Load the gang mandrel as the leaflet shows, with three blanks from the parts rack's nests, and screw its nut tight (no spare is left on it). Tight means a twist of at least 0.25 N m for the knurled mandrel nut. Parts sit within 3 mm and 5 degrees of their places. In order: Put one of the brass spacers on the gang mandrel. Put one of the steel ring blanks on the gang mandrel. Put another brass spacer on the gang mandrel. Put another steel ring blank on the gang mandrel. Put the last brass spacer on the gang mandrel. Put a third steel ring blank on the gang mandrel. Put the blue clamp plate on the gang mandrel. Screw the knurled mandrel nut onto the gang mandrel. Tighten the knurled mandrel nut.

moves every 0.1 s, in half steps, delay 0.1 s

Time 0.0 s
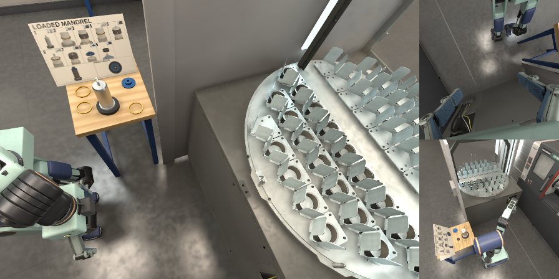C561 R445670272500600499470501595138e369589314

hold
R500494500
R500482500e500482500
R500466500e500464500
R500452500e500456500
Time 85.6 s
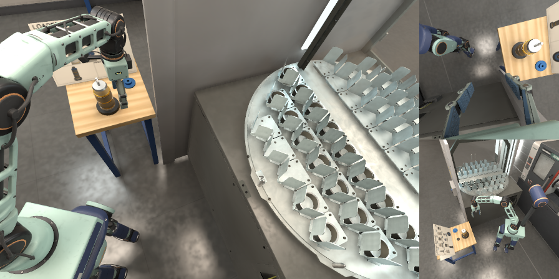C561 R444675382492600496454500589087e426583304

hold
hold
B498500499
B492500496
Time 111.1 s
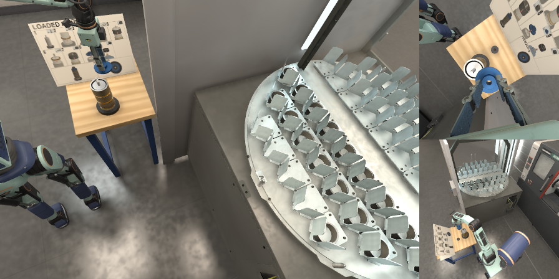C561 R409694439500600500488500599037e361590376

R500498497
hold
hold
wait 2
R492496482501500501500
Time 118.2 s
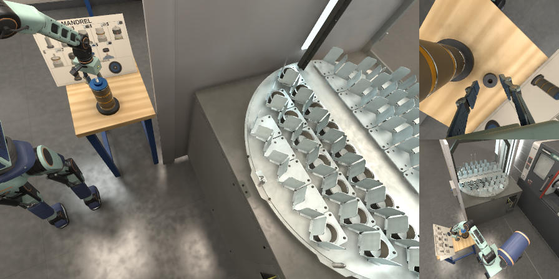C561 R388748451500600500402500519058e373614393

R497530506
R499524504
R499514501
hold
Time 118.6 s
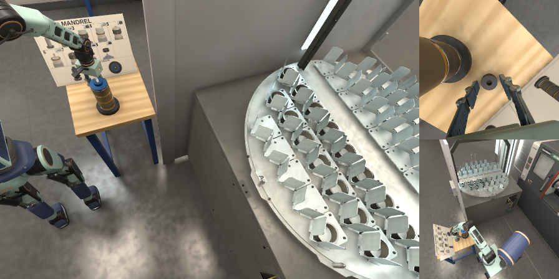C561 R387753452500600500402500518058e373618395

hold
R500498500500500500475
hold
hold
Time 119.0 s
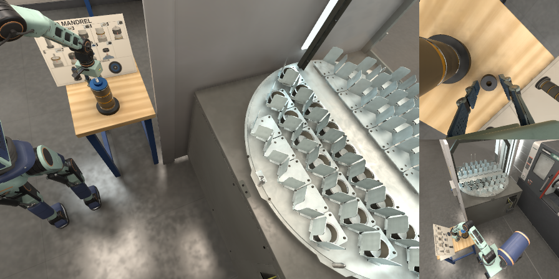C561 R387754452500600500402500518052e373619395

hold
hold
hold
R500498500
R500482500
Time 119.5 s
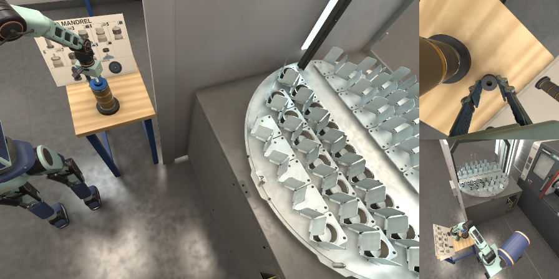C561 R387754452500600500402500518041e373619395

R500460500
R500430500
R500406500e489446465
R501394501
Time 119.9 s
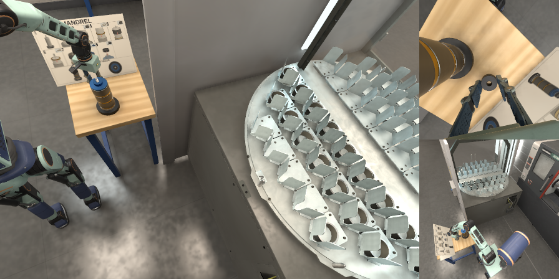C561 R387743452500600500402500518041e372613393

R504390498499502501500
R505388494
R508388488
R513392480e481450450
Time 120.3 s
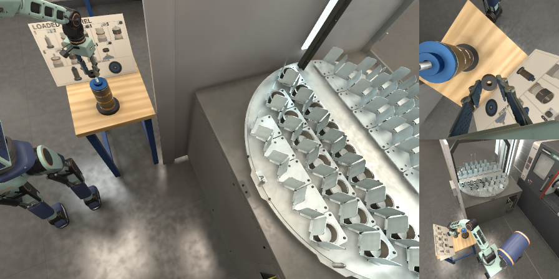C561 R388719451500600500402500519041e367600384

R523398469
R533416452
R539438443501500501500
R535466450
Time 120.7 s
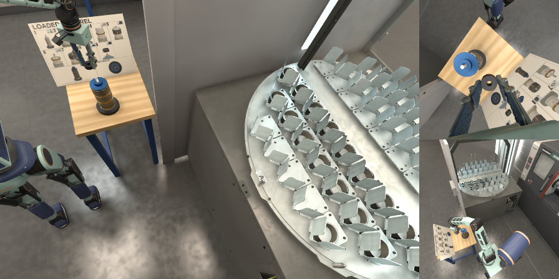C561 R393699442500600500402500519041e363590373

R525488464
R512500481
R504500493
R503500497499502499500
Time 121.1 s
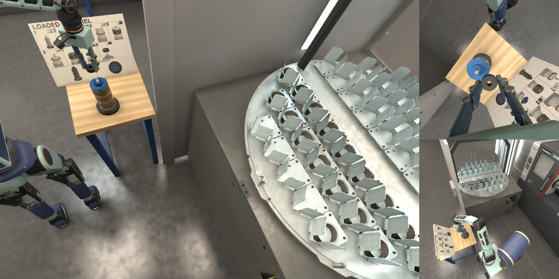C561 R398696436499600500402499519041e362587366

hold
R500498500500500500500
hold
hold
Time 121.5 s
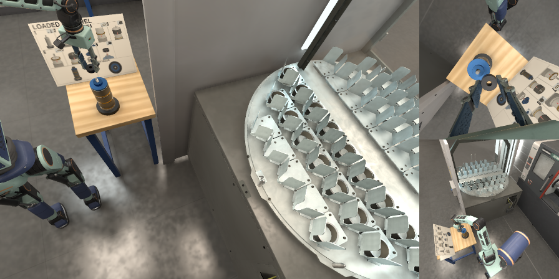C561 R398696435500600500402500519041e362587367

hold
R509500487
R519500474
R525500464
R523500464
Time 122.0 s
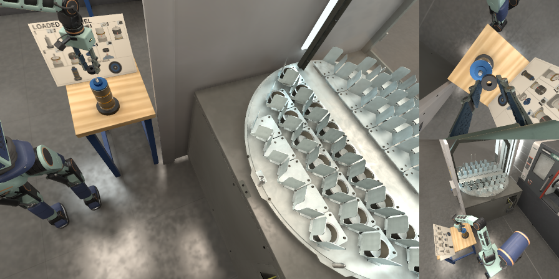C561 R400697433500600500402500519041e362586365

R515504475
R507508490
R503512497
R500512500
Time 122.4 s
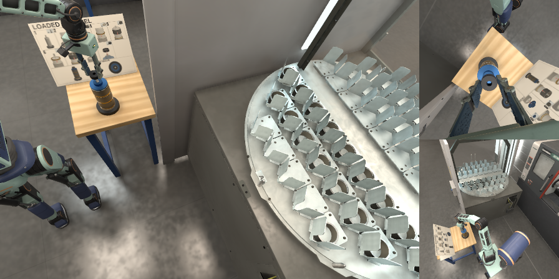C561 R403698427499600500402499519041e363586362

R500512500
R500514500
R500514500e510508498
R500514500
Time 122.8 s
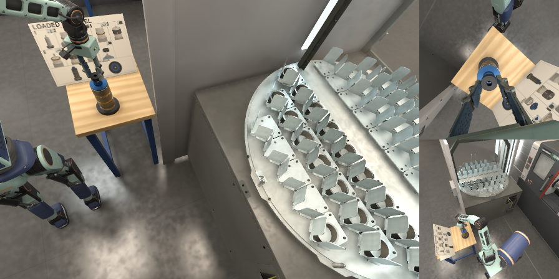C561 R403701427500600500402500519041e364587363

R500512500
R500510500
R500506500
hold
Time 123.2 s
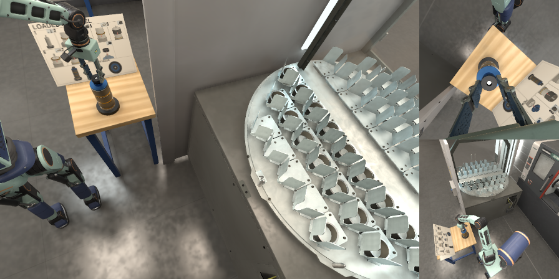C561 R403703427500600500402500519041e365588363

hold
R500504500500512500500
R500504500500528500500
R500504500500558500500
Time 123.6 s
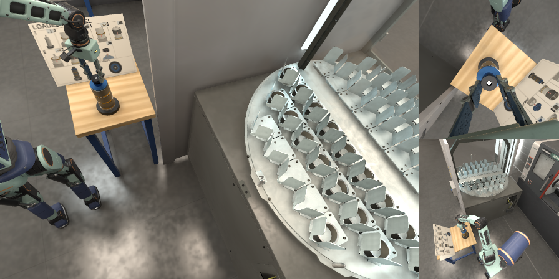C561 R403703427500600500403500525041e365588363

R500504500497586500500
R500504500497598500500e484496520
R500504500497600500500
R501504499499602499500
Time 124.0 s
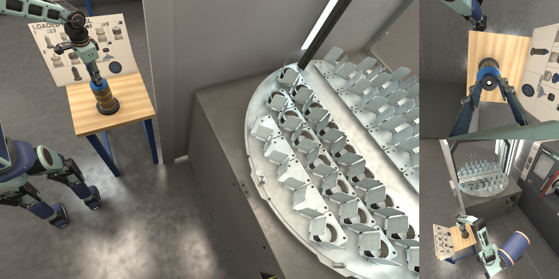C561 R403703427500600500435500576041e362587367

R501504499499602499500
R503504500497600500500
R503504500497602500500e487500520
R501504499497602500500
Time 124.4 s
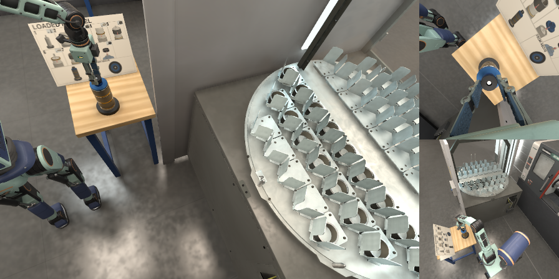C561 R403703427500600501496499600041e357585371

R501504499497602500500
R501504499497602500500
R501504499496602499500e485500522
R501504499496602499500
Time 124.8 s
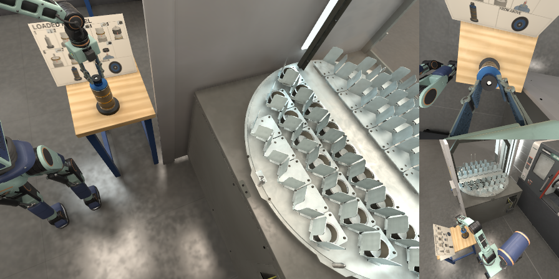C561 R403703427500600501572500569041e353585375

R501504499497600500500
R503504497499602501500
R503504497497600500500
R503504497497602500500e487504520
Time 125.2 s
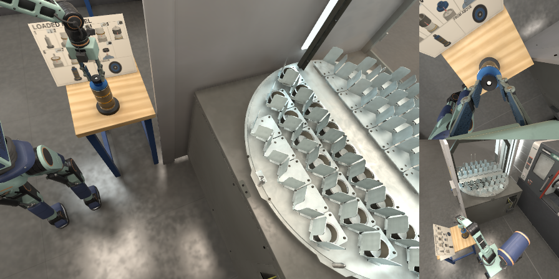C561 R403703427500600501600500502041e350585379

R503504497497596500500
R503504497499576501500
R503504497499554501500
R501504499499528499500
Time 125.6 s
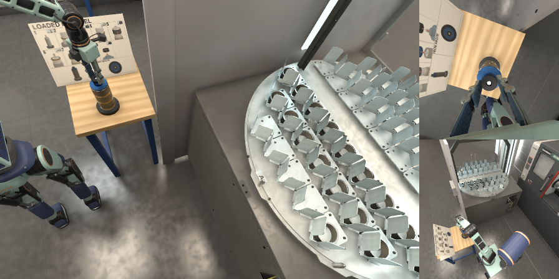C561 R403704427500600500582500443041e346585383

hold
hold
R500500500500500500500
hold
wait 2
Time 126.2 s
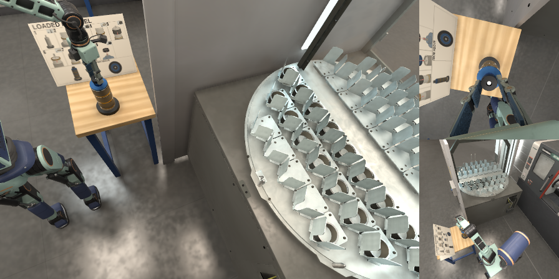C561 R403704427500600500578500437041e346585384

R501502499500490500510
R501504499500472500509
R501504499500440500500
R501502499500412500500
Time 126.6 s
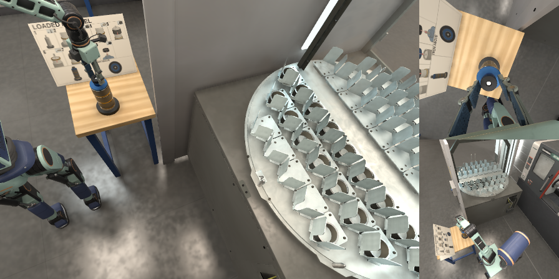C561 R403704427500600500587500450050e346585383

R500500500500398500500
R500500500501394501500e520498478
R500500500501394501500
R500498500503396500500
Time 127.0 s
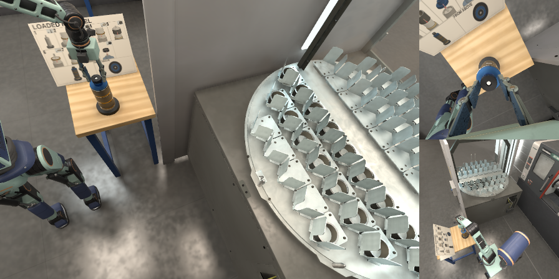C561 R403704427500600500597500523050e350585380

R499498501503396500500e519500477
R499500501500396500500
R500500500500396500500
R500500500501396501500
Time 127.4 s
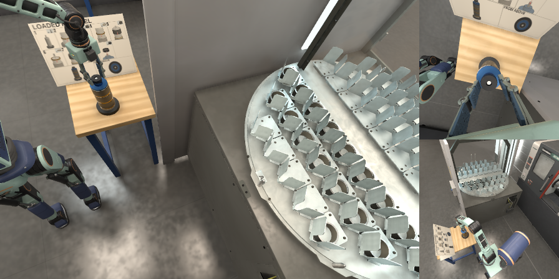C561 R403704427501600500552500585050e353585376

R499500499501396501500e523502475
R500500500503398500500
R500502500503394500500
R500500500500394500500
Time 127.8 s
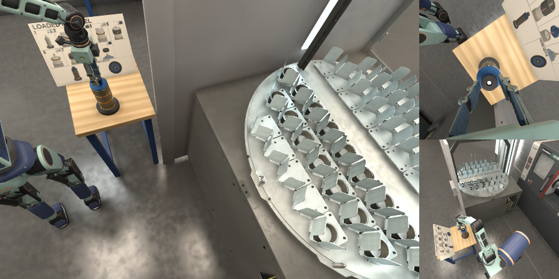C561 R403704427500600501477500597050e358585371

R500500500500396500500e523508478
R500500500503398500500
R500500500503396500500
R499500501501396501500
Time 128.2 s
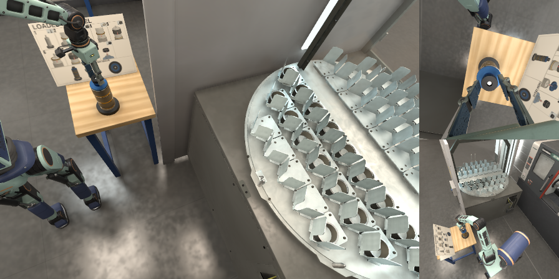C561 R404704427500600501415500552050e362587366

R499500501500396500500
R501500499501394499500e526512475
R500500500503396500500
R500500500501398501500
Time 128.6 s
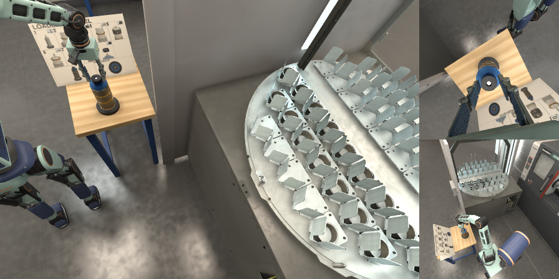C561 R403704427500600500403500476050e367589362

R500500500500396500500
R500500500503394500500e527518473
R499500499503396500500
R500500500503396500500
